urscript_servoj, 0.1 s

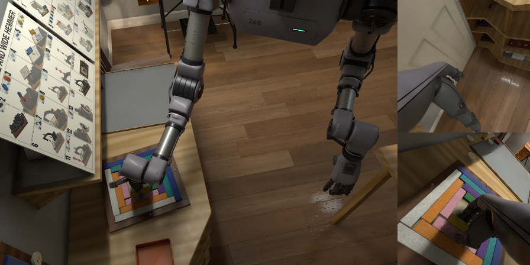R joints 19 3 60 -8 -90 139, 468 -345 834, 28 23 -93, -71 -61 -36, 35, tips 15 23 125, 23 73 125, 5 72 126, -11 40 66, -27 38 59. L joints -32 9 126 6 -80 6, 223 299 915, -38 0 -92, -92 -1 38, 96, tips 15 12 123, 26 -105 124, 5 -106 125, -16 -106 122, -40 -102 103. Torso joints 705. Base. Camera 823 38 1881, -53 -20 -82, -33 94 -3
servoj([0.3281, 0.0556, 1.0466, -0.1371, -1.5724, 2.4260]) # right
rq_move(163) # right
set_thumb([0.015, 0.023, 0.125]) # right
set_index([0.023, 0.073, 0.125]) # right
set_middle([0.005, 0.072, 0.126]) # right
set_ring([-0.011, 0.040, 0.066]) # right
set_little([-0.027, 0.038, 0.059]) # right
servoj([-0.5534, 0.1530, 2.2010, 0.1037, -1.3921, 0.1019]) # left
rq_move(0) # left
set_thumb([0.015, 0.012, 0.123]) # left
set_index([0.026, -0.105, 0.124]) # left
set_middle([0.005, -0.106, 0.125]) # left
set_ring([-0.016, -0.106, 0.122]) # left
set_little([-0.040, -0.102, 0.103]) # left
set_torso([0.705])
set_base([0.000, 0.000, 0.0000])

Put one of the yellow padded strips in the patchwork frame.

servoj([0.2994, 0.0699, 1.0905, -0.1223, -1.5836, 2.4185]) # right
rq_move(169) # right
set_thumb([0.015, 0.022, 0.125]) # right
set_index([0.023, 0.071, 0.126]) # right
set_middle([0.005, 0.070, 0.126]) # right
servoj([-0.5537, 0.1515, 2.2010, 0.1030, -1.3922, 0.1011]) # left
set_base([0.000, 0.000, 0.0002])
